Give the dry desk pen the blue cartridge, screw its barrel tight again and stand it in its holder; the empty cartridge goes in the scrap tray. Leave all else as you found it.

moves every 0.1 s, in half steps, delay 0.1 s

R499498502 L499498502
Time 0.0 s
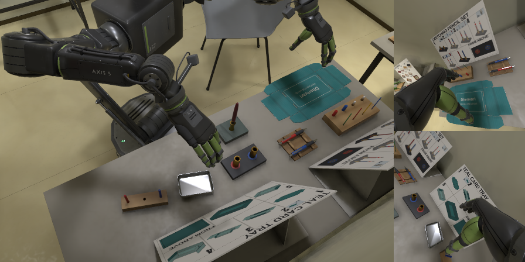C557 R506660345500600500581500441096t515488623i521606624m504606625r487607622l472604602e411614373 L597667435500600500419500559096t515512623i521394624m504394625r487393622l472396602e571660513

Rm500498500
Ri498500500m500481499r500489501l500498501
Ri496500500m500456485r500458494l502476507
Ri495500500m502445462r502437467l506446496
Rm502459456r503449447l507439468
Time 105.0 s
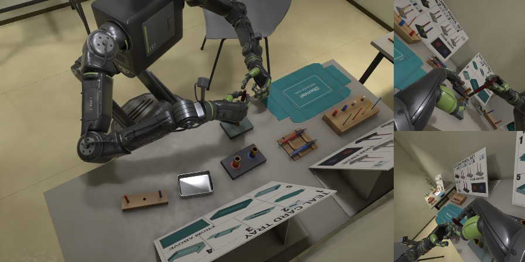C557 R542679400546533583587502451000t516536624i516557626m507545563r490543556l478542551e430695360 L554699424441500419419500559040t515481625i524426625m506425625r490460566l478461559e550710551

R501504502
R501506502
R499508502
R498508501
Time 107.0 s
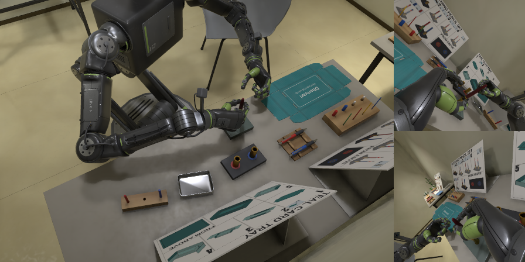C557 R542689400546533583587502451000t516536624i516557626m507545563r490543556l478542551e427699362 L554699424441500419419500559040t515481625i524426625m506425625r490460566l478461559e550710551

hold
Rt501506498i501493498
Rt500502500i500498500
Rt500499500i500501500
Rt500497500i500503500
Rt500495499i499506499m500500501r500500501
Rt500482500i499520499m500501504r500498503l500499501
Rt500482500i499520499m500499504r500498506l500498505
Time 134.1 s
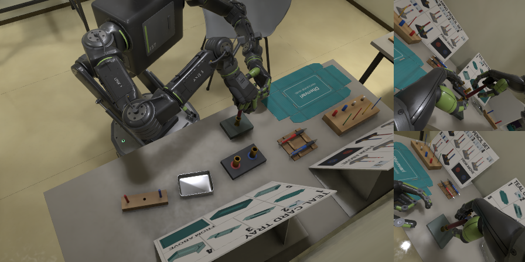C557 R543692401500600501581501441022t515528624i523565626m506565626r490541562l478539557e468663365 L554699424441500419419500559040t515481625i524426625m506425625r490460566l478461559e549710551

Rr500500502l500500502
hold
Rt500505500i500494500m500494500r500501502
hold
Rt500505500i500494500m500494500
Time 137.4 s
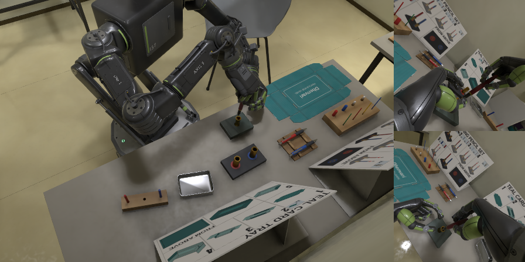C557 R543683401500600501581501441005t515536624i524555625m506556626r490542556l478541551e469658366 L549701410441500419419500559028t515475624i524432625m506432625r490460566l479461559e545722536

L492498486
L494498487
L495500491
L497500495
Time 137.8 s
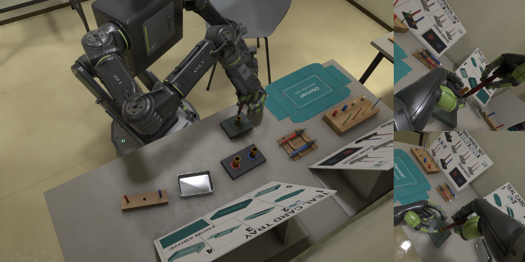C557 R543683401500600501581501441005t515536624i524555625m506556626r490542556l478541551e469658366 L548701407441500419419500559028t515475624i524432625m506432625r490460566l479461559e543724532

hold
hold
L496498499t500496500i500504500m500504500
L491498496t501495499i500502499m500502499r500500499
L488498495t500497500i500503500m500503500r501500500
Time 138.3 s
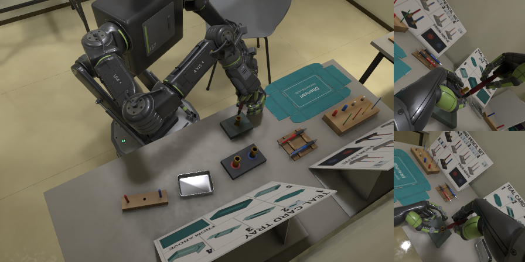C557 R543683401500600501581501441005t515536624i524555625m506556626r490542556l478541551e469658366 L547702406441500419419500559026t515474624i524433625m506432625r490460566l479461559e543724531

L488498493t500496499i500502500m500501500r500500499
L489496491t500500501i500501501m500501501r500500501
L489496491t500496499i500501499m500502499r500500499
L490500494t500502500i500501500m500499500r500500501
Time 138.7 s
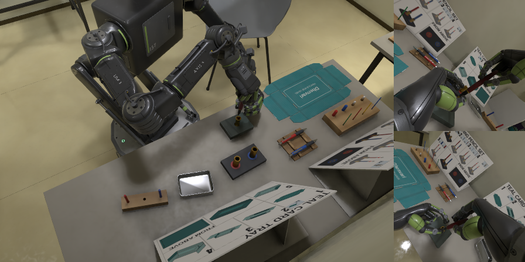C557 R543683401500600501581501441005t515536624i524555625m506556626r490542556l478541551e469658366 L545701405441500419419500559019t515470624i524436625m506435625r490460566l479461559e540726529

L491500496t500501500i500499500m500500501
L493498498i500499501m500500501
hold
hold
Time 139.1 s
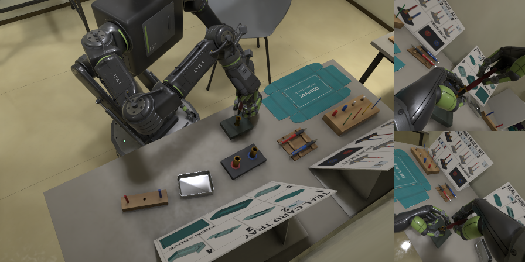C557 R543683401500600501581501441005t515536624i524555625m506556626r490542556l478541551e469658366 L544702403441500419419500559020t515471624i524436625m506435626r490460567l479461559e539728527

hold
Lt500495501i500506500m500506500
Lt500495501
Lt500495500i500507500m500506500
Lt500493499i500507499m500506499
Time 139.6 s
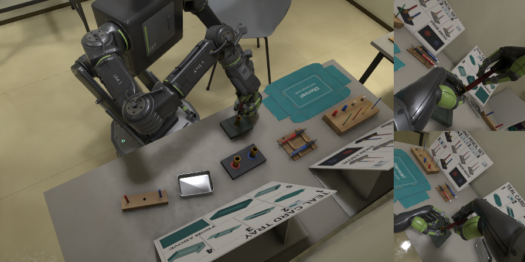C557 R543683401500600501581501441005t515536624i524555625m506556626r490542556l478541551e469658366 L544702403441500419419500559011t515467625i524440626m506441626r490460567l479461559e539728527

Lt500493499i500507499m500506499
Lt500498499i500503499m500501499
Lt500493498i499504499m500502499r500500499
Lt501489496i498505498m500503498r500500497l500500498
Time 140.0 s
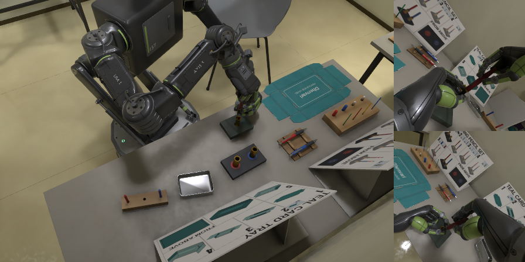C557 R543683401500600501581501441005t515536624i524555625m506556626r490542556l478541551e469658366 L544702403441500419419500559008t515466625i525443626m506444625r490460567l479461559e539728527

Lt501487496i498506498m500504498
Li498507497m499505498r500500497l500500497
Lr500500497
Lr500500497l501500498
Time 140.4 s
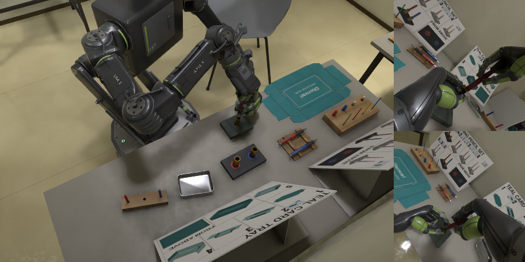C557 R543683401500600501581501441005t515536624i524555625m506556626r490542556l478541551e469658366 L544702404441500419419500559006t515465625i523443626m506444625r490460563l479461557e539728527

Li499507498m500505498r500500497l501499498
hold
Lr500500497l500500498
hold
Lr500499497l500500498
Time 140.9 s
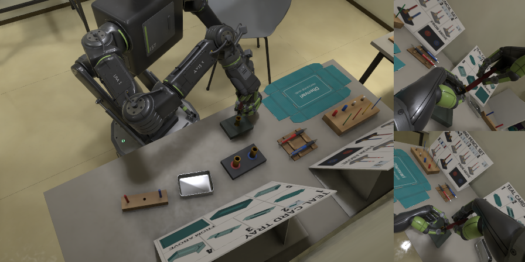C557 R543683401500600501581501441005t515536624i524555625m506556626r490542556l478541551e469658366 L544702403441500419419500559006t515465625i524443626m506444625r490460559l479460554e539728527

hold
hold
Lr499499499l500499499
hold
hold
Lr500498499l500499499
hold
Ri499494498m500493497
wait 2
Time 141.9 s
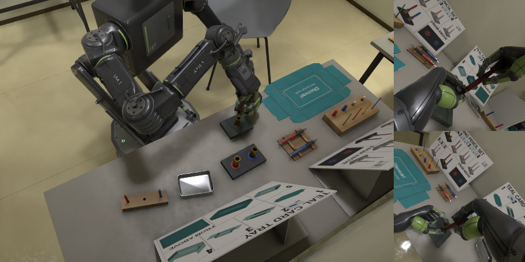C557 R543683401500600501581501441005t515536624i524555625m506556626r490542556l478541551e469658366 L544702403441500419419500559006t515465625i524443626m506444625r490457556l478458551e539728527

Rt501510497
Rt502514496i498493497m499492496 Lt501484495i498509497m499507497r500500501l500500501
Rt503522492i497489496m499488494 Lt503474489i497514494m499512494l500501501
Rt503524491i497488495m499487493 Lt504468486i497517493m499514493
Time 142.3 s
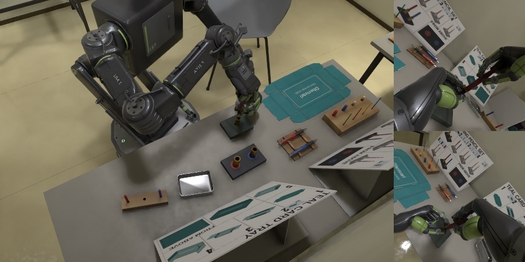C557 R543683401500600501581501441004t515536624i524554625m506556626r490542556l478541551e469658366 L544702403441500419419500559006t515465625i524443626m506444625r490457556l478458551e539728527

Rr500501500
R500498500499494498500 Lr500500499l500499500
R500498500499480498500t502521492e483500490 Lm499514492
R498498499500468500500 Le502498501
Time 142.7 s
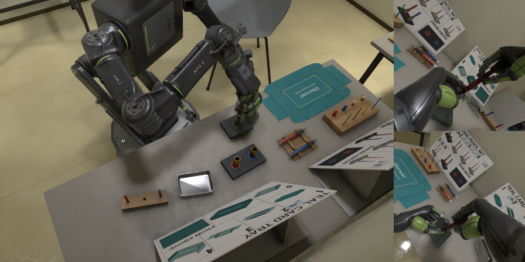C557 R543683402500600501582500443003t515537624i523554625m506556626r490543556l478541551e469658366 L544702404441500419419500559005t516464625i525443626m506444625r490457557l478459551e539728527

R498498499500464500500t502523490m500487493
R500498500501462498500t502521492i498489496m500488494
R499500502501462498500t502524490i497488495m499487493
R498498501501468498500t501526489i497487494
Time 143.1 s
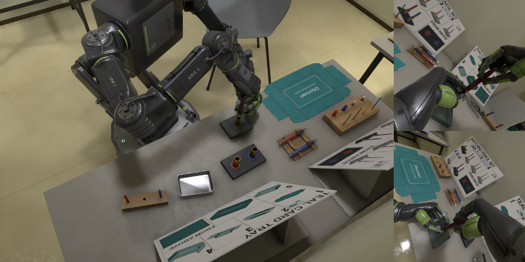C557 R543683401500600501594500466003t516536624i524554625m507555626r490543556l478541551e464659363 L544702403441500419419500559005t516464625i525444626m507445625r490457556l478458551e539727527

R498498501500482500500t500522491i497489495m499489494r500500499l500501500
R498498501500494500500 Lt502469485i495517492m499513494l501500499
hold
Rt499522492i497488495
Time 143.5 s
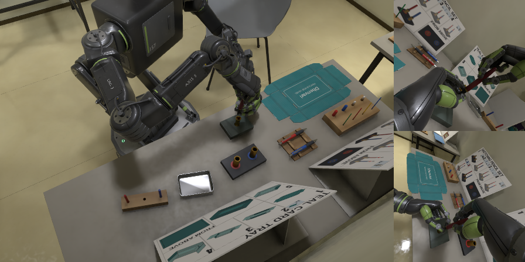C557 R543683401501600501598500481002t517537624i524554625m506554625r490543556l478542551e461661362 L544702403441500419419500559005t516464625i525444626m507445624r490457556l478458551e539727527

R498498501500496500500t498521492
R500498500500480500500t498522491
R500498500502468499500t498525489i496486494m499489494
R498498501501462498500t499528487i496485493m499487493 Lt503468485m497511495
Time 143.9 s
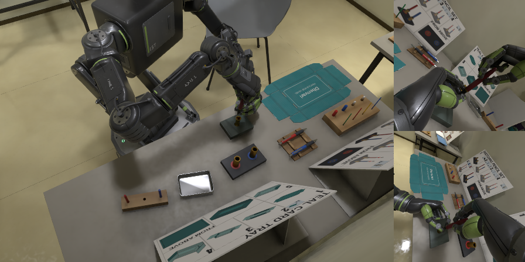C557 R543683401500600501599500487003t517536624i524554625m506554625r490543556l478542551e461662361 L544702403441500419419500559004t516465625i525445625m508446624r490457556l478458550e539728527

R498496499501462498500t499529486i496484492m499486492
R499496498501462498500
R500496500499466498500t501528487i497485494
R500496500499482498500t501524488
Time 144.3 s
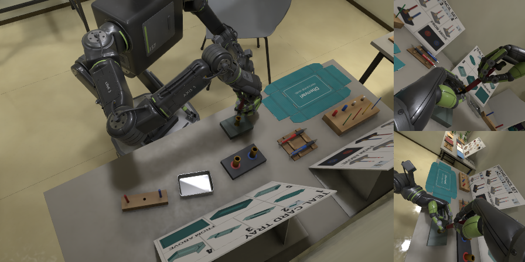C557 R543683401501600503599499516000t518542622i521552624m501552624r490543556l478542551e458665360 L544701403441500419419500559004t516465625i525444625m505446624r490457556l478458550e539728527

hold
hold
R501496502500500500500
Rt499520491i499488495m504490495 Lt501472488i496515494m501509496
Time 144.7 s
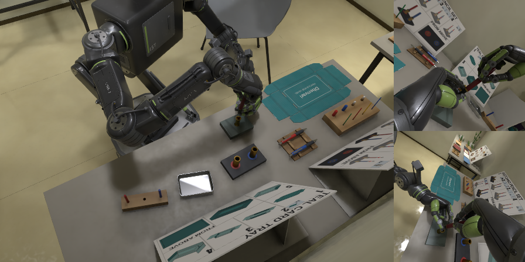C557 R543683401501600503597498524000t519542623i521552625m501552624r490543556l478542551e458665360 L544701403441500419419500559004t516464625i525444625m504446625r490457556l478458550e539728527

Rt499517493i500490496m504491496 Lt500475490i496513495m501507497
Rt498515494i500491496m504492496 Lt499478491i496512495m501506497
Rt497514494i499493497 Lt499480492i497512496m500506497
Ri498495498m500492496 Lt500481493i498511496m500505497
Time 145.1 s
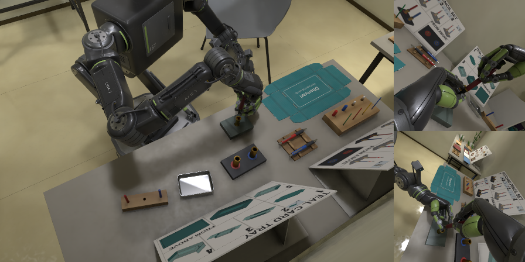C557 R543682401501600503597499524000t520541623i523551625m505553625r490543556l478542551e459665360 L544701403441500419419500559004t516464625i524444626m506445625r490457556l478458550e539728527

R499498502t496510496i499496498m500493496 Lt500483494
Rt496507497i499497499m500495497 Lt499484494m500505498
Li498511496
Li498510496
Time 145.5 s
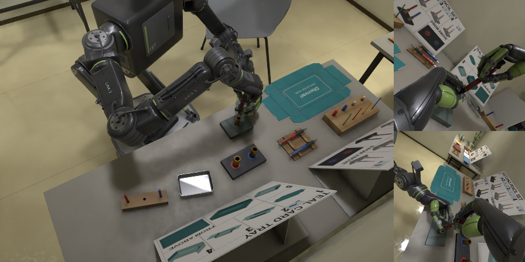C557 R543682401501600503597499524000t520541623i524552625m506554625r490543556l478542551e459665360 L543702403441500419419500559004t516464624i524443626m506445625r490457556l478458550e539727527

Ri499497499 Lt499485495
hold
Rt497507498i499498499
hold
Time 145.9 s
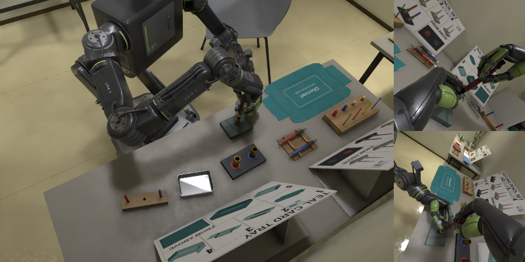C557 R543682401501600503597499524000t520541623i524552625m506554625r490543556l478542551e459665360 L544702403441500419419500559005t515464624i524443626m507445625r490457556l478458550e539727527

Lm499504498
hold
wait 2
Rt498504498i499498499m500496498
Rt500501500i500499500m500499500
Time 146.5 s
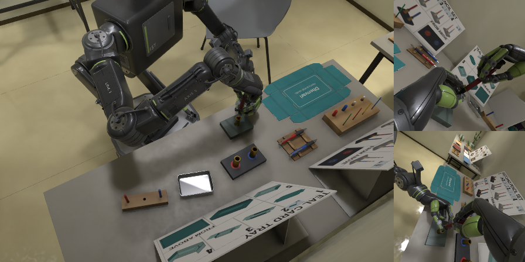C557 R543682401501600503597499524000t521541623i524552625m506554625r490543556l478542551e459665360 L544702403441500419419500559005t515464624i524443626m506445625r490457556l478458550e539727527

Rt500498500i500502500m500502500
Rt500496500i500504500m500504500
Rt498491500i501511500m500509499r500499501l500499501
Rt495484500i500515500m500514499r500499502l500500503
